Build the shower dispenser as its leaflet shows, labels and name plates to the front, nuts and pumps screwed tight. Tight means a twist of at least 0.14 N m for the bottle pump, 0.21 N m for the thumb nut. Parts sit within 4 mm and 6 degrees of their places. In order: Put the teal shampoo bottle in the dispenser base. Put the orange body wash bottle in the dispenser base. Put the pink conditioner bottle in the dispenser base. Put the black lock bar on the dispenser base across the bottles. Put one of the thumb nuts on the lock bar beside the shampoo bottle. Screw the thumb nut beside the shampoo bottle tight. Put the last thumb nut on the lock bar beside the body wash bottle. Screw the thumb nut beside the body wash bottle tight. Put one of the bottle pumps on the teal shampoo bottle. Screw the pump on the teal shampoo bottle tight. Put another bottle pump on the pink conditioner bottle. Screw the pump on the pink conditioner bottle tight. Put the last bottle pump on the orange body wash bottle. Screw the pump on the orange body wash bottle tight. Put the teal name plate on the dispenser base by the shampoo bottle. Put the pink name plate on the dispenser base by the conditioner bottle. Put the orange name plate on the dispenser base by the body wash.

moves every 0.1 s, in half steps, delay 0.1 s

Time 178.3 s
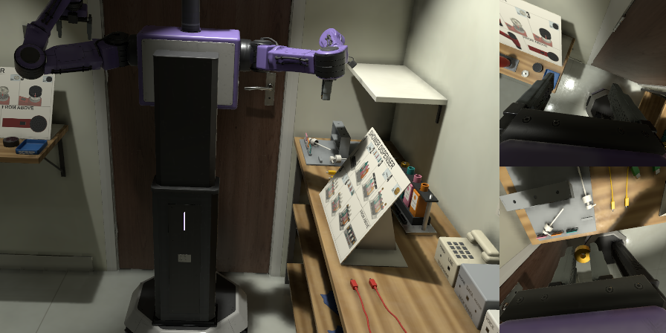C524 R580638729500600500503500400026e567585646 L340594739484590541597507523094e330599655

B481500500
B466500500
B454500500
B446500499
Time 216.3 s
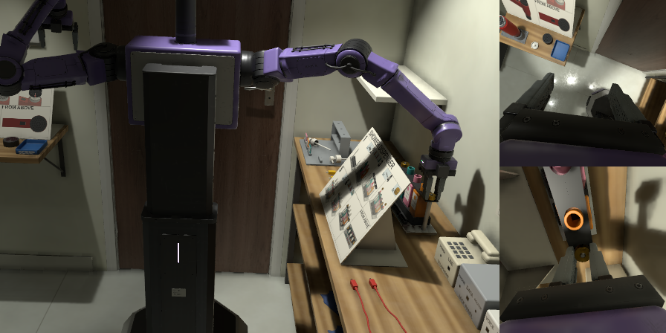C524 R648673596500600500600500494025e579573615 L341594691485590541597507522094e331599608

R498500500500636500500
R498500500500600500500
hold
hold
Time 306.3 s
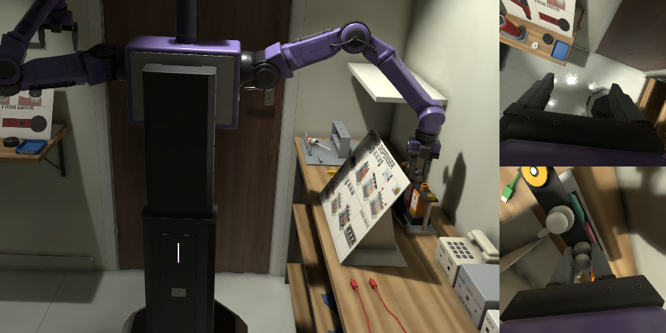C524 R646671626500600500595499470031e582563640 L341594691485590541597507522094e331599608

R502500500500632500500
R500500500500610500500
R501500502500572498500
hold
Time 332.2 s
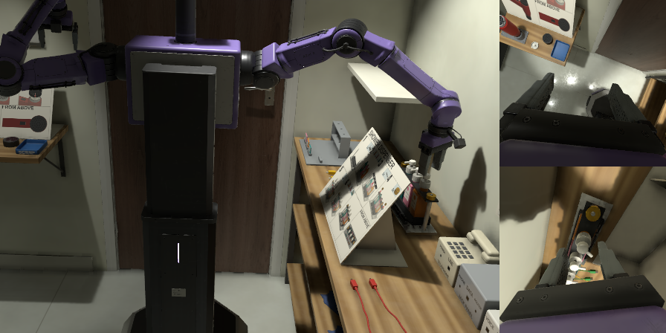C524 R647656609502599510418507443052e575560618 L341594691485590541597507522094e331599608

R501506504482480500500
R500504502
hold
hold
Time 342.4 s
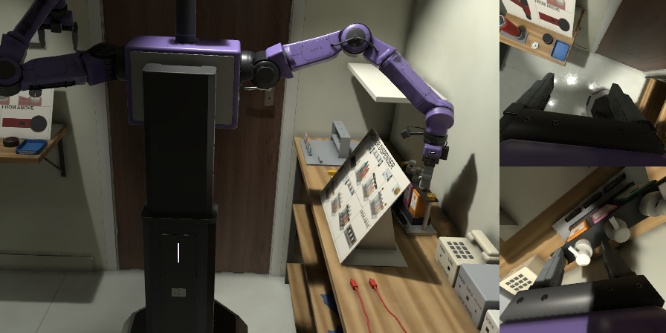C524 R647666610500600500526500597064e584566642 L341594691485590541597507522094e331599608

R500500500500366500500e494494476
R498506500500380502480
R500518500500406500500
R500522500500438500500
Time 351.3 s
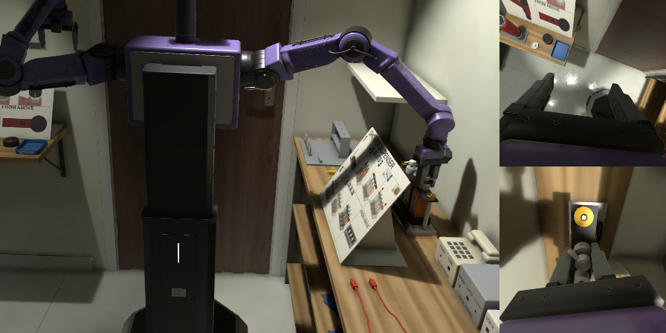C524 R647670610500600500402500480031e581566627 L341594691485590541597507522094e331599608

R499500498500642500500e512504542
R500500498500642502500
R500500498500642502500
R500500500498642501500
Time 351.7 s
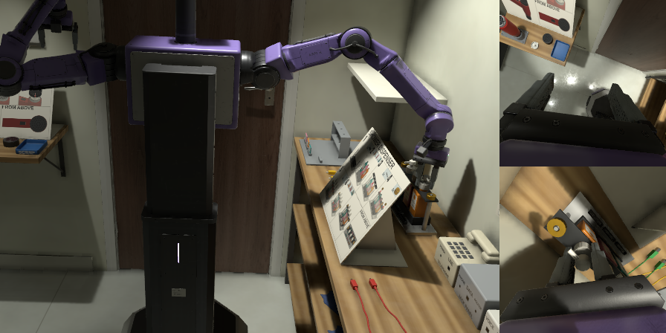C524 R647670610500600500417500556031e583566633 L341594691485590541597507522094e331599608

R500500500498642500500
R499500498498642500500
R499500498498642500500e509510529
R499500498498642500500
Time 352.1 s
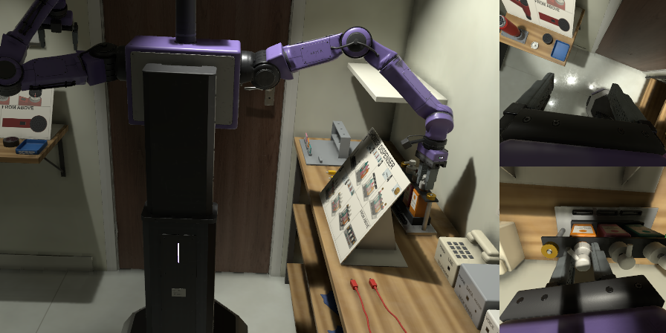C524 R647670610500600500474500596031e584567638 L341594691485590541597507522094e331599608

R499500498498642500500
R499500498498642501500e507512529
R499500498498642501500
R499500498498642501500
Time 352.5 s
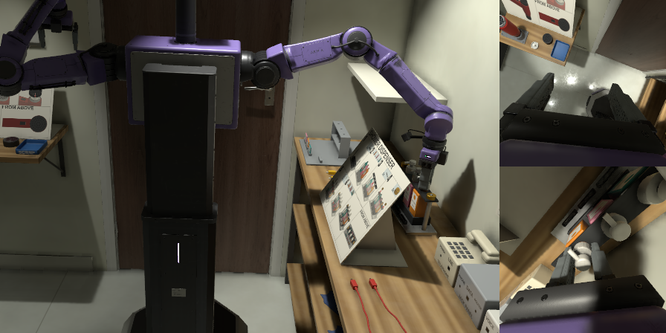C524 R647670610500600500560499580031e585568643 L341594691485590541597507522094e331599608

R499500498498642501500
R498500500498642501500e505514522
R498500500498642501500
R498500500500642502500
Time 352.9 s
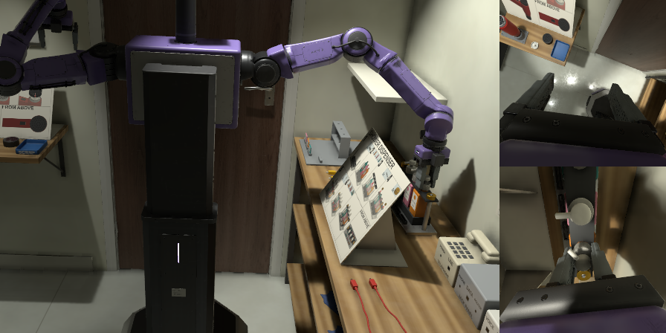C524 R647670610500600500599500512031e586570646 L341594691485590541597507522094e331599608

R498500500500642500500
R498500500500644500500e504512517
R498500500498644500500
R498500500500644502500
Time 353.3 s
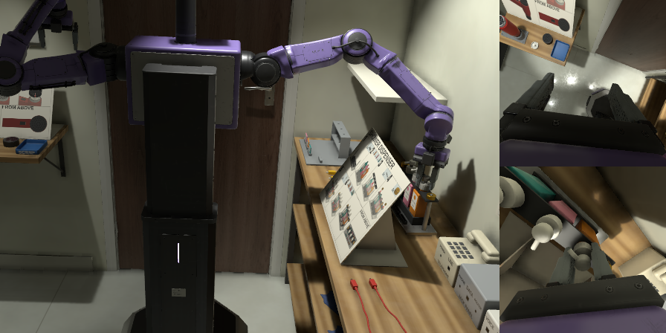C524 R647670610500600500578500437031e586572648 L341594691485590541597507522094e331599608

R498500500500618502500
R498500500500576500500
hold
hold
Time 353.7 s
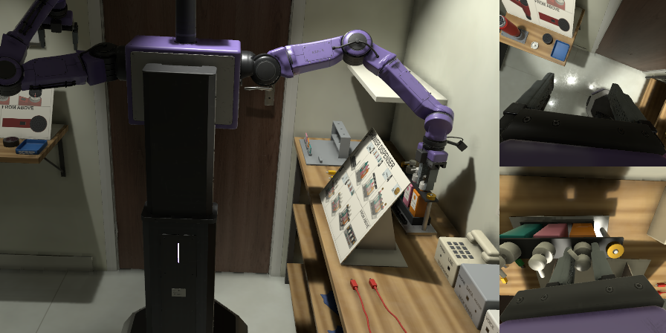C524 R647670610500600500520500402031e587573650 L342594691485590541597507522094e331599608

hold
R500500500500500502500
hold
hold
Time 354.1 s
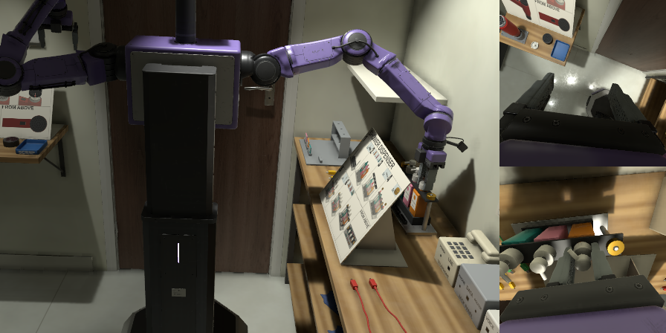C524 R647670610500600500515500401031e587573650 L341594691485590541597507522094e331599608

hold
R498500500500500500514
R498500500500500500509
hold
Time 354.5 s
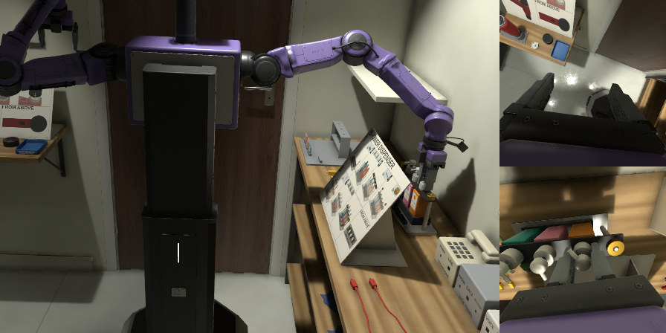C524 R647670610500600500515500401036e587573650 L341594691485590541597507522094e331599608

hold
R500496500500498500524
R500488500500486500500
R500478500500466500500
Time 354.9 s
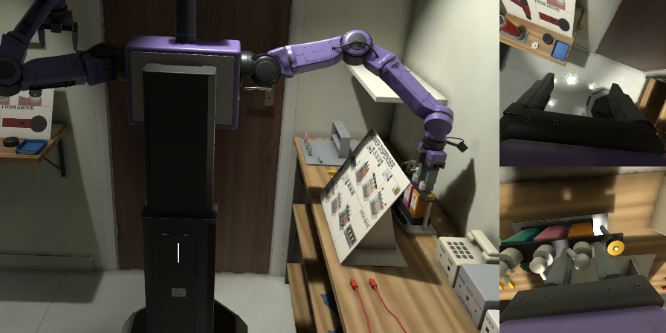C524 R647670610500600500515500401040e587573650 L341594691485590541597507522094e331599608

R500480500500430500500e496488501
R500486500500394500500e497490497
R500494500500370500500e498492493
R500498500500358500500
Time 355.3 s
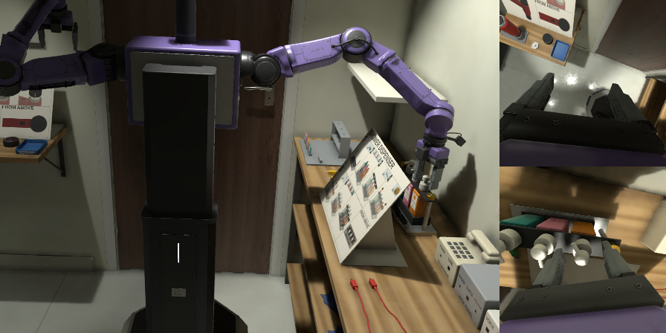C524 R647667610500600500546500411064e586571650 L341594691485590541597507522094e331599608

R500500500500354500500
R500500500500354500500e498490485
R500500500500354500500
R500500502500354502500
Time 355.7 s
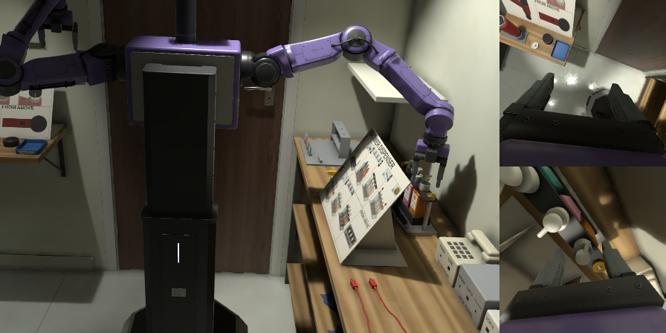C524 R647667610500600500596500472064e585569647 L341594691485590541597507522094e331599608

R500500500500352502500e496492483
R500500500500352502500
R500500500502352500500
R500498500502354500500e496492476
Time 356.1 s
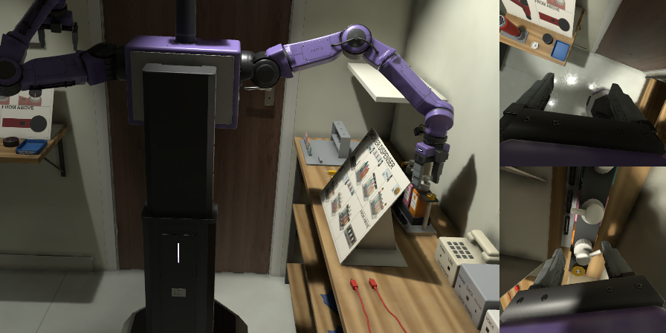C524 R647667610500600499585501553064e585567645 L341594691485590541597507522094e331599608

R500498500502354500500
R500500500500354500500
R500500500500354500500
R500500500500356500500e492492473
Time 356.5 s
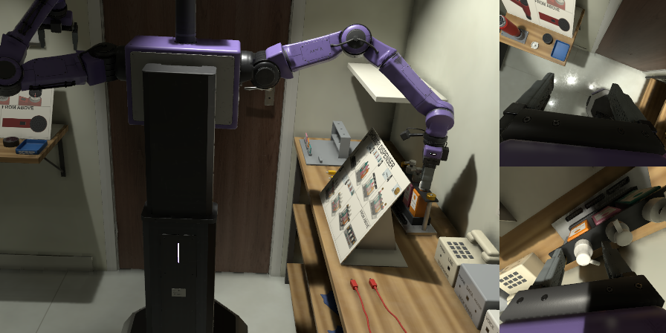C524 R647667610500600500528500596064e584566640 L341594691485590541597507522094e331599608

R500500500500356500500
R500502500500360500480
R500510500500386500500
R500520500500418500500
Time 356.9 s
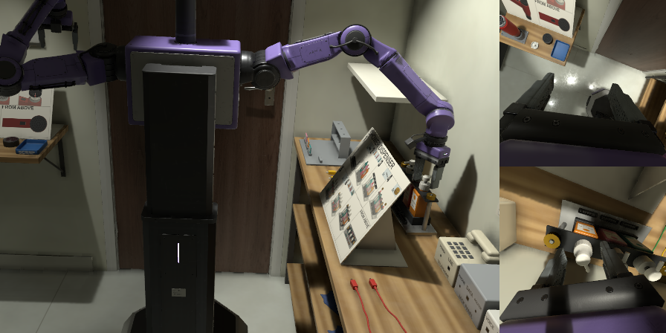C524 R647667610500600500441500581044e583565635 L341594691485590541597507522094e331599608

R500520500500454500500
hold
hold
hold
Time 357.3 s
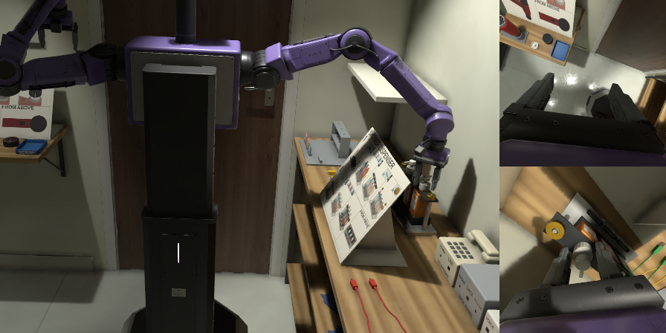C524 R647670610500600500416500554044e583566632 L341594691485590541597507522094e331599608

hold
R500500500500500500460
R500500500500500500460
R500500500500500500469
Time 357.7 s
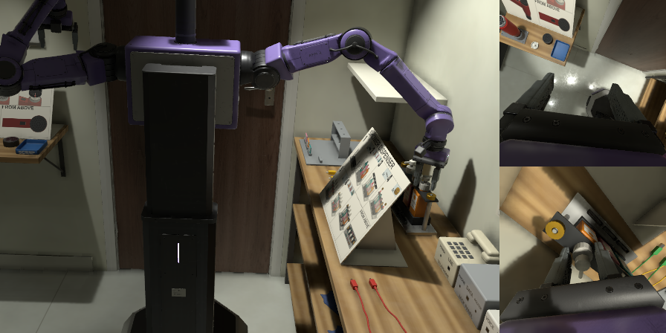C524 R647670610500600500416500554031e583566632 L341594691485590541597507522094e331599608

hold
R500500500500508500500
R500500500500542500500
R500500500500582500500
R500500500500614500500e508504535
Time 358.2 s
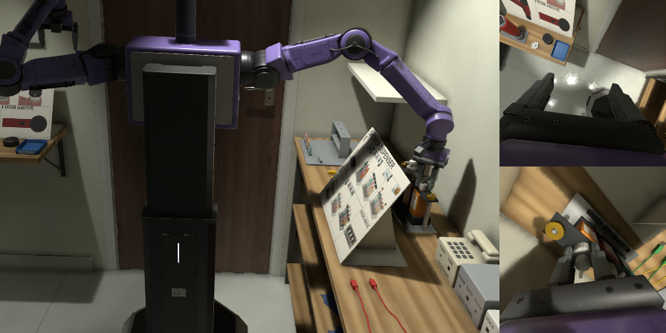C524 R647670610500600500419500559031e583566633 L341594691485590541597507522094e331599608

R500500500498628500500
R498500500498630500500
R499500498498630500500
R499500498500632500500
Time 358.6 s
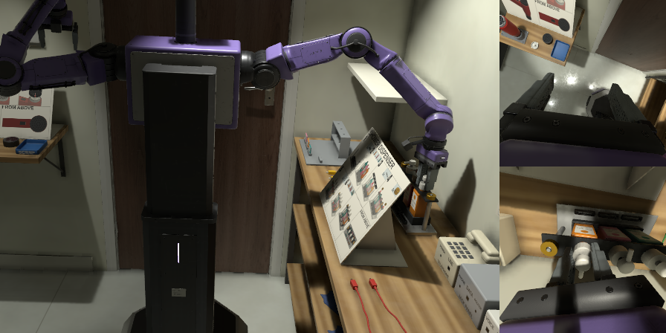C524 R647670610500600500464500593031e584567638 L341594691485590541597507522094e331599608

R499500498500634500500
R500500498500634502500e506512526
R500500498498634501500
R500500498498634501500
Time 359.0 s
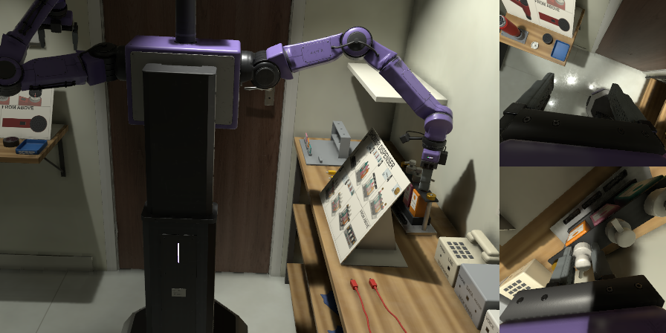C524 R647670610500600500546500589031e585568641 L341594691485590541597507522094e331599608

R498500500498634500500
R499500498498634500500e505510522
R499500498498634500500
R499500498498634501500
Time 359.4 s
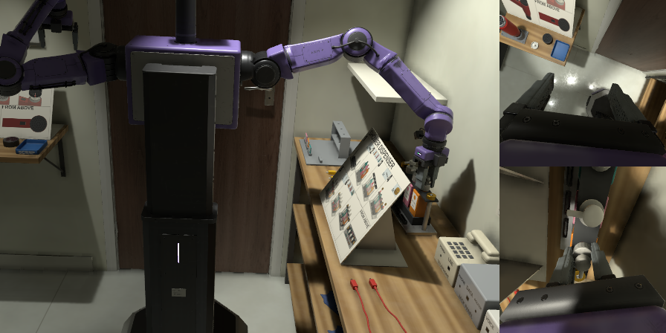C524 R647670610500600500595500532031e586570645 L341594691485590541597507522094e331599608

R498500500500634502500
R498500500500634500500e504510517
R498500500500634500500
R498500500498634500500
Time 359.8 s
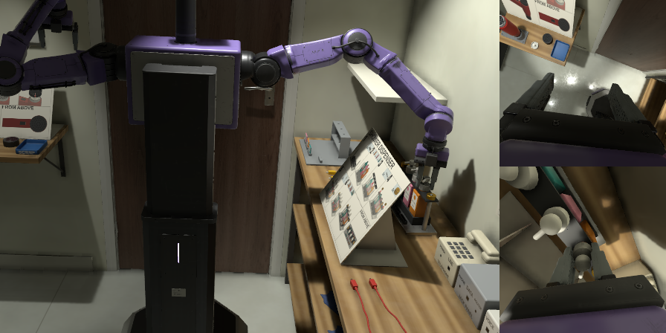C524 R647670610500600500591500458031e586571647 L342594691485590541597507522094e331599608

R498500500498628501500
R500500500500592502500
R500500500500552500500
R498500500500522500500
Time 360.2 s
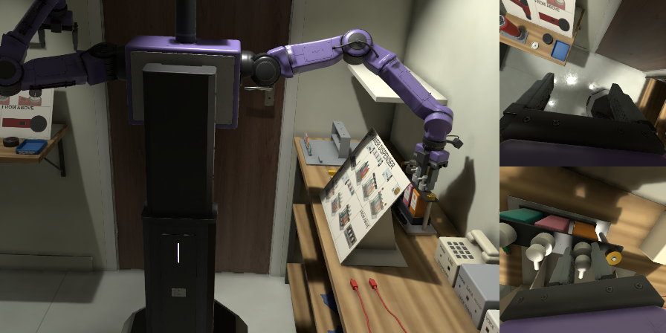C524 R647670610500600500548500412031e587572649 L341594691485590541597507522094e331599608

hold
hold
hold
R500500500500506500500
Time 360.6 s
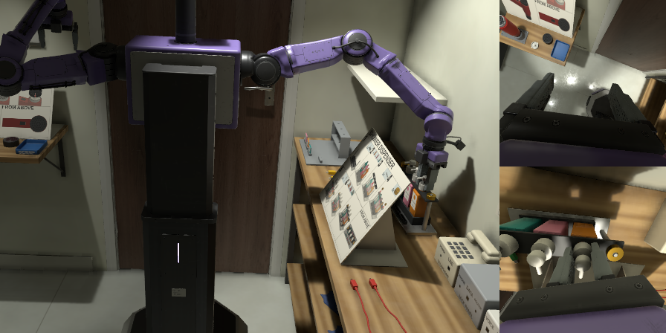C524 R647671610500600500535500406031e587572649 L341594691485590541597507522094e331599608

R500500500500508500500
R500500500500508500500
hold
R500500500500500500500
